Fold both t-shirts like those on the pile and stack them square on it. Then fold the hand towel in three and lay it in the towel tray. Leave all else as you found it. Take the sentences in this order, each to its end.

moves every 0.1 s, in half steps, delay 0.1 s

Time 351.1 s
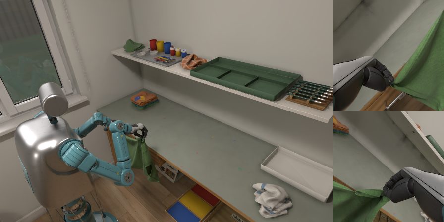C531 R444716534521596516577473559000t516545622i522555625m505554624e421733467 L394745588511599509422514439000t513451621i521449624m503445623e307738575

hold
hold
hold
hold
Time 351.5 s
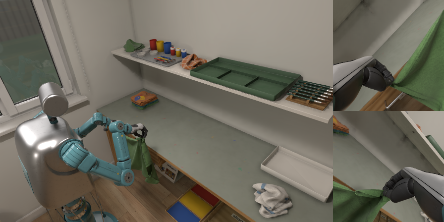C531 R444716534521596516577473559000t516545622i522555625m505554624e421733467 L394745588511599509422514439000t513451621i521449624m503445623e307738575

hold
hold
hold
hold
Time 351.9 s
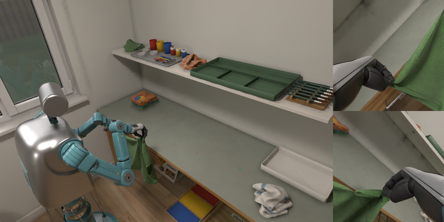C531 R444716534521596516577473559000t516545622i522555625m505554624e421733467 L394745588511599509422514439000t513451621i521449624m503445623e307738575

hold
hold
hold
hold
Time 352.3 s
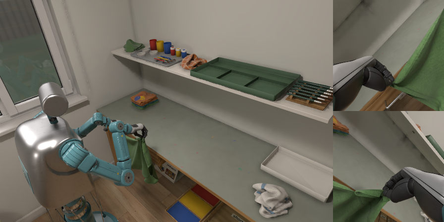C531 R444716534521596516577473559000t516545622i522555625m505554624e421733467 L394745588511599509422514439000t513451621i521449624m503445623e307738575

hold
hold
hold
hold
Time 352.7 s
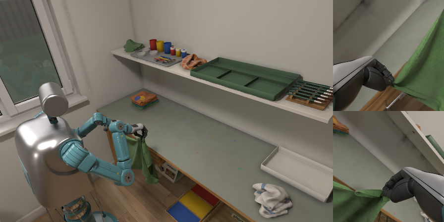C531 R444716534521596516577473559000t516545622i522555625m505554624e421733467 L394745588511599509422514439000t513451621i521449624m503445623e307738575

hold
hold
hold
hold
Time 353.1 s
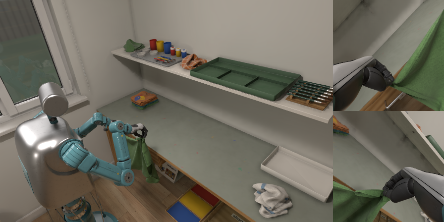C531 R444716534521596516577473559000t516545622i522555625m505554624e421733467 L394745588511599509422514439000t513451621i521449624m503445623e307738575

hold
hold
hold
hold
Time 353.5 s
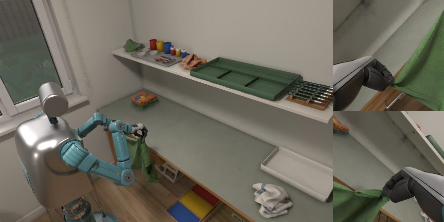C531 R444716534521596516577473559000t516545622i522555625m505554624e421733467 L394745588511599509422514439000t513451621i521449624m503445623e307738575

hold
hold
hold
hold
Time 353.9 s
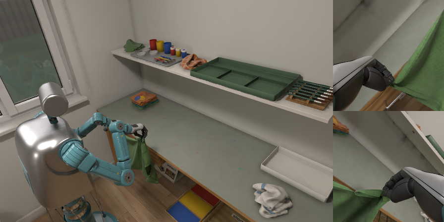C531 R444716534521596516577473559000t516545622i522555625m505554624e421733467 L394745588511599509422514439000t513451621i521449624m503445623e307738575

hold
hold
hold
hold
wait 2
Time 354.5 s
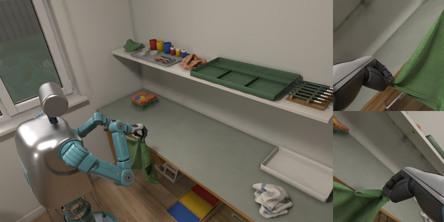C531 R444716534521596516577473559000t516545622i522555625m505554624e421733467 L394745588511599509422514439000t513451621i521449624m503445623e307738575

hold
hold
hold
R512506511498500502500 L509502508
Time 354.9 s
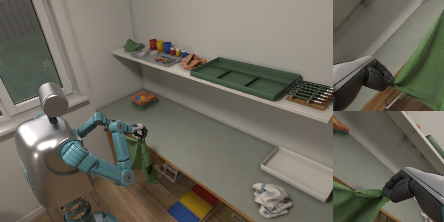C531 R444716534521596516577473559000t516545622i522555625m505554624e421733467 L394745588511599509422514439000t513451621i521449624m503445623e307738575

R524512525 L517504518498500502500
R537520540497500504500e510490510 L525506529497500504500
R544526547497500506500 L527508538497500504500
R549528550497500504500 L530508543495500503500
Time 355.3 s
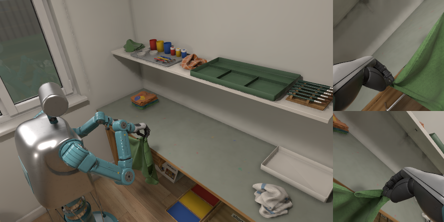C531 R448719539519597515577476559000t516545622i522555625m505554624e422732469 L397746591509599508421512439000t513451621i521449624m503445623e310736577

R549530552497500504500 L530508545495500503500
R547530552497498504500e513482519 L530508545497500504500
R545530552497498504500e526474513 L530508543497500504500
R547530552497500504500e525472517 L531508539497500504500
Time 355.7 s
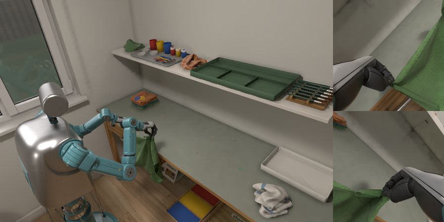C531 R458725550516598512578480560000t516546622i522555625m505554624e424728473 L403748600506600505421508439000t513451621i521449624m503445623e315733580

R549530552e515472525 L529508538497500504500
R547530552e517472520 L529506538
R545530552505500495500e515474515 L527506538500500498500
R547532550507500493500e513478515 L527508538503500496500
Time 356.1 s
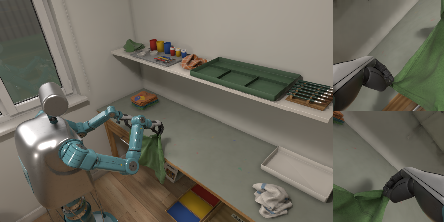C531 R468732561514599510578483560000t516546622i522555625m505554624e429722478 L409749609504600502421504439000t513451621i521449624m503445623e322729582

R545534552507500493500e513476517 L529506540
R545538550507498493500e508476522 L531506539
R546538548508498491500 L531506539503498496500
R544540547506500491500 L527508538
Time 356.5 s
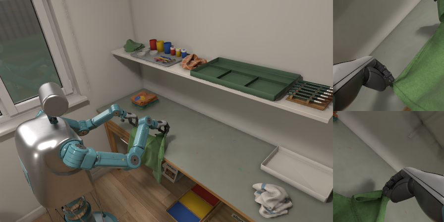C531 R478739571518597514577477559000t516546622i522555625m505554624e431717482 L416751617505600503421506439000t513451621i521449624m503445623e327725584

R542538547505500493500 L523508537
R535534539505500493500 L521506531
R527526530505500495500 L516504522502500498500
R515514517 L508502512
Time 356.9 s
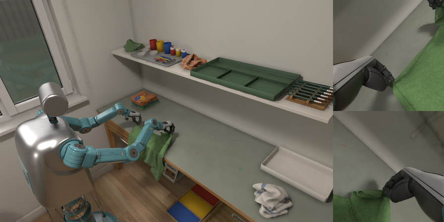C531 R487747581523596517576472559000t516546622i522555625m505554624e429712491 L421752624506600504422507438000t513451621i521449624m503445623e332721585

hold
hold
hold
hold
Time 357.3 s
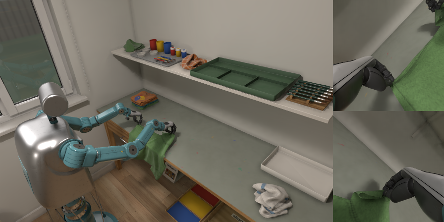C531 R489749583524596518576470558000t516546622i522555625m505554624e428710493 L422753626507600505422508439000t513451621i521449624m503445623e333720585

hold
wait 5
B502500500
B509502500
B520506500
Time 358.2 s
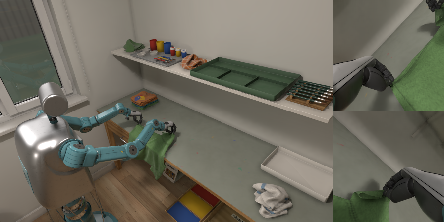C531 R489749583524595518576470558000t516545622i522555625m505554624e428710493 L422752626507600505422509439000t513451621i521449624m503445623e333720585

B531510500
B540513500
B548515500
B554516501
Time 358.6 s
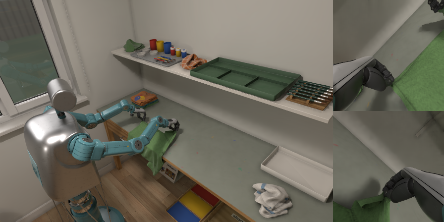C531 R496750594523596516576472558000t513543623i522551624m505553624e435710504 L430752639507600505421509439000t513451621i521449624m503445623e339720596

Rt509537478i498482489m499489494 B558518501
Rt509533480i498482490 L499502506500500500500i498521488 B561519500
Rm501487494 L498498500500500500500 B500500500
Rt508526483 Lm502512494
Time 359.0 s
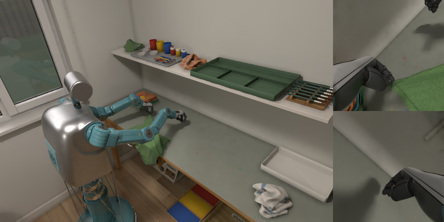C531 R511749620524596518576470558000t512554619i521544621m501553624e448710528 L445753661507600504421508439000t513451621i522450623m503445624e353721619

L489482494
hold
hold
hold
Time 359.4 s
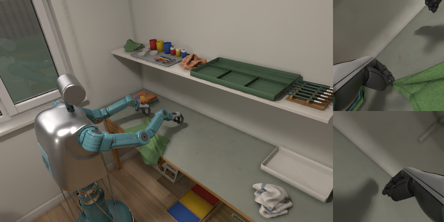C531 R504748611524595518575470558000t512553619i520544621m501552624e444709521 L438753652507600504421508439000t513451621i522450623m505444624e349720612

hold
hold
hold
hold
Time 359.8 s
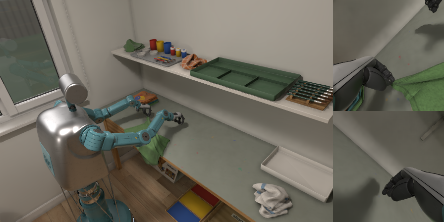C531 R505749611524595518576470558000t512553619i520544621m501552624e444710521 L439753652507600504421508439000t513451621i522450623m505444624e349720612

L498498498500500500500 B500500500
hold
hold
hold
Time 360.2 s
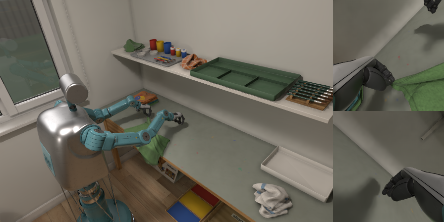C531 R505749611524595518576470558000t512553619i520544621m501552624e444710521 L439753652507600504421508439000t513451621i522450623m505444624e349721612

hold
hold
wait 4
R490494490498500502500 L500498500
R480486476497500506500t507519489i499489494m504491496 L501496494e495498505
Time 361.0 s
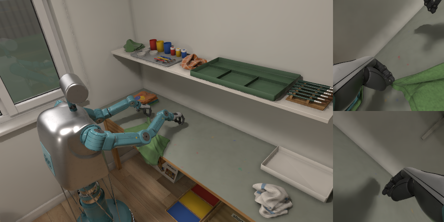C531 R505749611524595518576470558000t512553619i520544621m501552624e445710521 L439753652507600503421508439000t513451621i522450623m505444624e349721612

R473478460495500507500t504498500i500505501m503500499 L501496486e495500503
R466474453492500509500t503487505i501510504m502501501 L503496482
R461478448492500511500t503480505i501517504m500507501 L503500482
R457484447492500511500t503485504i500511503m500503501 L505498487
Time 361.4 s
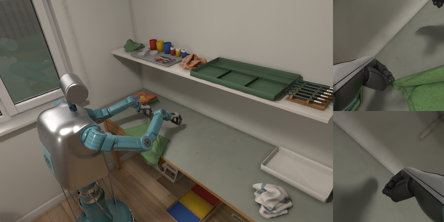C531 R498744602519597514577476559000t512550620i521547622m503554625e446715514 L440753648507600504421508439000t513451621i522450623m505444624e349721612

R457490447492500511500t503481504i501516503m500508500
R459494449492500511500t503491502i500506502m501501500
R459500449492500511500t501492501i500507501m501506500
R457504447492500511500t500497500i500502500m500502500
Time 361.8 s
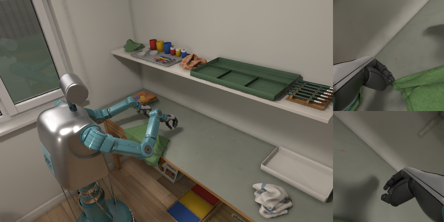C531 R489742591512599509578485561012t515534624i521561626m504561625e447720505 L440752647507600504421508439000t513451621i522450623m505444624e349721612

R458506443492500511500t500492500i500507500m500507500
R460506443492500511500t500498500i500501500m500501500e502514460
R463506442492500509500t500494500i500506500m500505500e502512458
R464510444492500509500t500498500i500502500m500502500 L500500500
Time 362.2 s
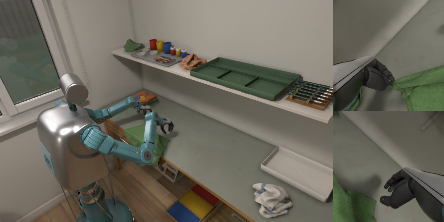C531 R481743580506600505579492561023t515528624i521566626m504566625e447725496 L440752647507600504421508439000t513451621i522450623m505444624e349721612

R466512455494502509500t500493500i500507500m500507500
R474510466495502507500t500491500i500509500m500509500
R485506483
R495504493
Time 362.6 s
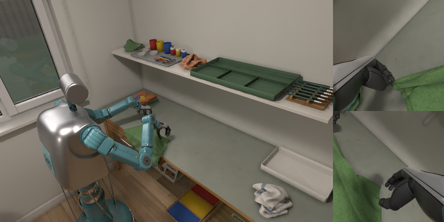C531 R474745570500600500579499561040t515520624i521575626m504575625e446728489 L440752647507600504421508439000t513451621i522450623m505444624e349721612

hold
hold
R500500502
R499504506500498500500t501500500i500499500m500499500
R502512511500494500500
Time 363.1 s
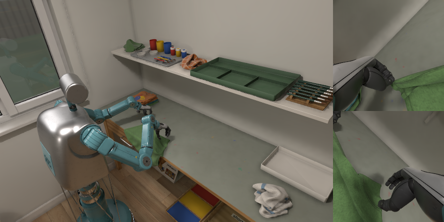C531 R473746569500600500579500561045t515517624i521577626m504577625e446728488 L440752647507600504421508439000t513451621i522450623m505444624e349721612

R503520517500490500500t500501500i500498500
R504526523500488500500m500499500
R502530523500488500500t500502500i500498500
R500532518500486500500t500508499i500495499m500497499
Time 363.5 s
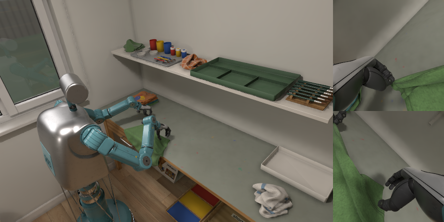C531 R474749573500600500575500566043t515517624i521575626m504576625e445728489 L440752647507600504421508439000t513451621i522450623m505444624e349721612

R499530514500486500500t500501500i500499500m500499500
R500526510502488500500t500506499i500495499m500497499
R501524506502490500500t500500501i500499500m500499500
R500524500t500503500i500498500m500499500
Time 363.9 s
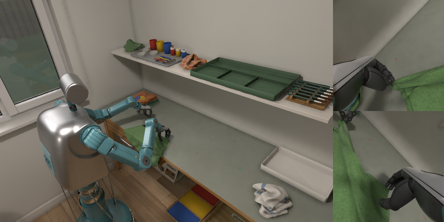C531 R474756576500600500569500573036t515522624i521572625m504574625e445729489 L440752647507600504421508439000t513451621i522450623m505444624e349721612

R500520498t501508499i500495500m500497500
R500514500t500501500i500501500m500500501
R500508500t500497500m500499500
hold
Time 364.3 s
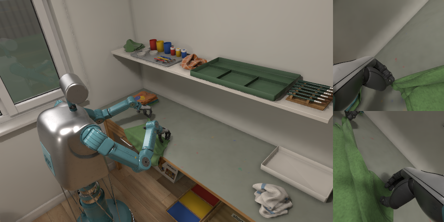C531 R474759576500600500567500574027t516527624i521568625m504571625e444730488 L440752647507600504421508439000t513451621i522450623m505444624e349721612

R500502500
hold
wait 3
R500506500
R500510500
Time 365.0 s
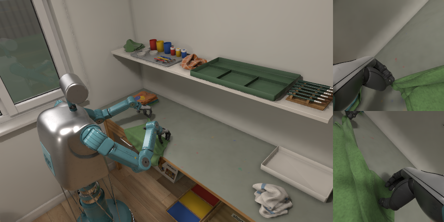C531 R474760576500600500567500574034t515523624i521571625m504571625e444730488 L440752647507600504421508439000t513451621i522450623m505444624e349721612

R500510500
R500508500i500500501m500501501
hold
R498508500i500501501
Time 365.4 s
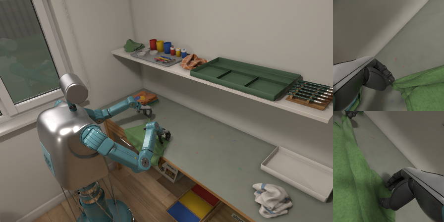C531 R474761576500600501567499574033t515523624i521570625m504570624e443730488 L440752647507600504421508439000t513451621i522450623m505444624e349721612

Rm500502501
R498508500498500502500i500502500
Rm500503501
Ri500502500 L500500502
Ri500503500
Rm500503502
R500508500i500500501m500501501
Rt500503500i500499500m500500501
Rt501515497i500491498m500496499
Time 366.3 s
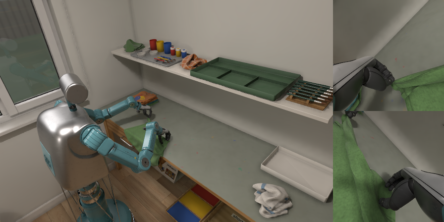C531 R474761576500600501567499574032t515523624i521570625m504570625e443730488 L440752647507600504421508439000t513451621i522450623m505444624e349721612

Rt502525493i500484496m500492498
Rt502526491i500482495m500491497
Rt502518493i500486496m500491498
R498506498t501507498i499492498
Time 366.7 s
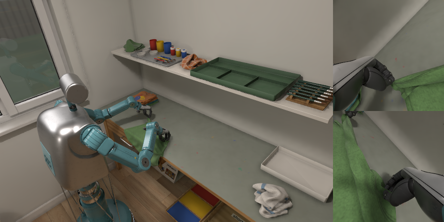C531 R474762576500600500567500574001t517544619i521558623m504562622e443730488 L440752647507600504421508439000t513451621i522450623m505444624e349721612

Rt500501501i499496499m500499501
R498508500t499498502i500498500
Rt499495503i500499501m500501502
hold
Rt500496502i500501501
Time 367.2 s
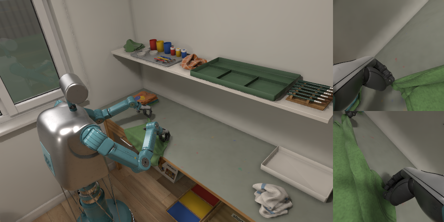C531 R474761576500600501567499574002t516541622i521558624m504559623e443730488 L440752647507600504421508439000t513451621i522450623m505444624e349721612

R498510498t500493502i500504501m500504502
Rt500491502i501506502m500505502
Ri501506501m500506501
R498508498t500494501i501507502m500506502
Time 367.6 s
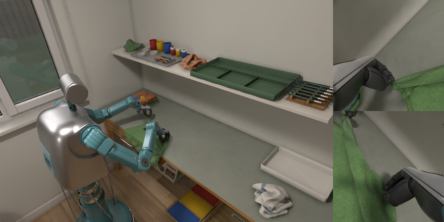C531 R474761576500600501567499574011t515533624i521559624m504560624e443730488 L440752647507600504421508439000t513451621i522450623m505444624e349721612

Ri500507501m500506502
Rt500496500i500508502m500505502
Rt499500500i500504502m500503502
Rt500506499i500501501m500501501
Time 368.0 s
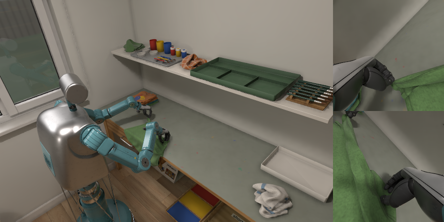C531 R474761576500600501567499574018t515529624i521562625m504563624e443730488 L440752647507600504421508439000t513451621i522450623m505444624e349721612

Rt501515496i500495498m500498499
R500508500t502521493i500490496m500495498
Rt502519493i500489496m500495498
Rt503521490i499485494m500493498
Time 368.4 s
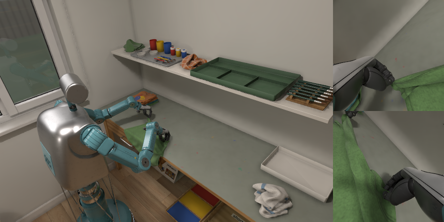C531 R474761576500600501567499574002t516542621i521558623m504560623e443730488 L440752647507600504421508439000t513451621i522450623m505444624e349721612

Rt503522489i499484493m500493498
R498508500t503520490i499484494
Rt502518492i499485495
Rt502514494i499487496m501496499
R500510498i500488496
R500510498t502515494i500487495
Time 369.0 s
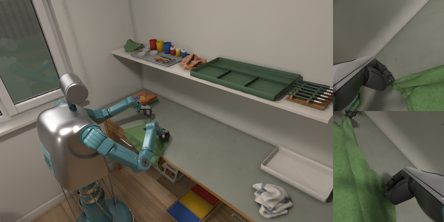C531 R474761576500600501567499574000t516544621i520557624m504556623e443730488 L440752647507600504421508439000t513451621i522450623m505444624e349721612

Rt502517493i500486495m500496499
R498508498t504529484i499479490m500491496
Rt504531481i498476488m500490495
Rt505532481
Rm501490495
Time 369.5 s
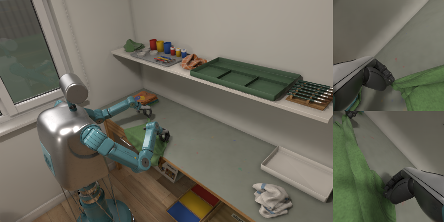C531 R474761576500600501567499574000t515544622i520557624m504555623e443730488 L440752647507600504421508439000t513451621i522450623m505444624e349721612

hold
Ri498475488
hold
Rt504532481
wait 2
R497496493500500500500m500490495 L492496490e486504508
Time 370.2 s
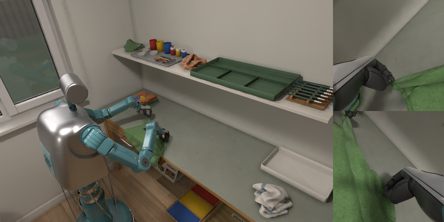C531 R474761576500600501567499574000t516544622i521557625m505554623e443730488 L440752647507600504421508439000t513451621i522450623m505444624e349721612

R496482487500500498500 L482490478502500498500e474510507
R495466483503502496500t505533481i498474487 L472482466e467518502
R494454478505502495500 L465478459503500496500
R492452476505502495500t505533480 L462478456503500496500
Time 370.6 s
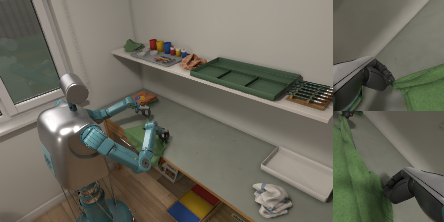C531 R473757574502600502567498574000t516544622i521557625m504553623e444730486 L437750643508600505421509439000t513451621i522450623m505444624e345723612

R492452476503502494500 L462478456502500498500
R488454477505500495500 L462478456504500499500
R486460477505500495500 L462482454
R485468475505502497500 L463484452502500498500
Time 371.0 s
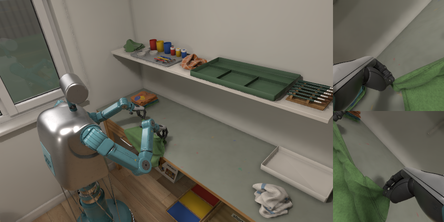C531 R472747569506600506568492573000t516545622i522557625m504553623e445730481 L429745634510599508422513439000t513450621i522450623m505444624e338728611

R483472472505502497500 L463486452503500496500
R479476469505500495500 L456490453503500496500
R474478468505500495500 L452492452503500496500
R474478468505500495500 L454494454503500496500
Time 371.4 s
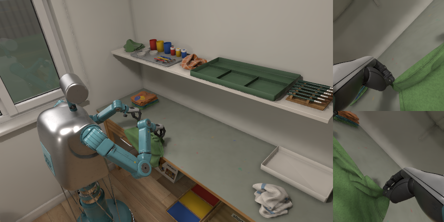C531 R468741563509599510568487572000t516545622i522557625m504553623e445730476 L421742624513599510422516440000t513450621i522450623m505444624e331732609

R475478473505500495500 L461494460503500496500e469512494
R483476480505500495500 L470490468503500496500
R490474488505500495500 L478484477
R493470493505500495500 L485478485502500498500
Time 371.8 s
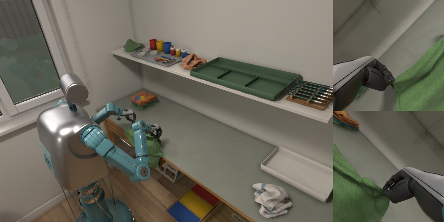C531 R463736558513598514567481571000t516545622i522557625m504553623e444731470 L412740615516598513423520440000t513450621i522450623m505444624e324735607

R497464495505500495500 L488476487502500498500
R498458498505500495500m501490495 L491472492502500498500
R500458498505500495500 L495470495502500498500
R498464498505500495500t504533480i497473486 L498474498
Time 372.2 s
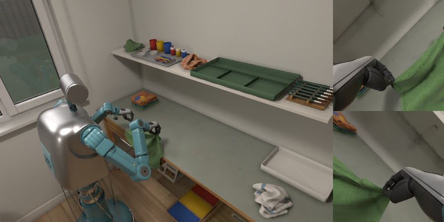C531 R462728557517597518567475570000t516545622i522557625m504553623e445729471 L409735613518597514423523440000t513450621i522450623m505444624e324735607

R498468500 L498478498500500498500
R498480500502500498500 L498488500
R498490502
hold
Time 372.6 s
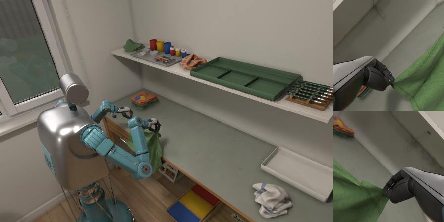C531 R462723556519596520566472570000t516545622i521557625m503553623e447728473 L409731612519597515423524440000t513450621i522450623m505444624e326734608

hold
hold
hold
hold
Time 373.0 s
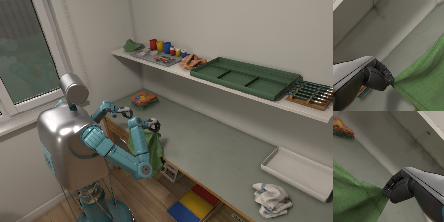C531 R462723556519596520566472570000t516545622i521557625m503552623e447728473 L409731612519597515423524440000t513450621i522450623m505444625e326734608

hold
L498500502
hold
hold
